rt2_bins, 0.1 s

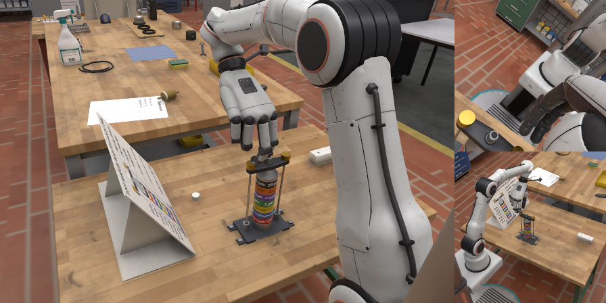R 521 -12 282, 0 0 -100, -99 -14 0, 34, tips 21 39 177, 33 94 178, 9 94 178, -14 57 94, -30 56 84. Base. Camera -100 295 725, 78 -30 -55, -34 -94 3

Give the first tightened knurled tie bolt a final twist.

0 128 128 124 128 129 130 192 128 128 128 128 128 128 128 128 128 128 128 128 128 128 128 128 128 128
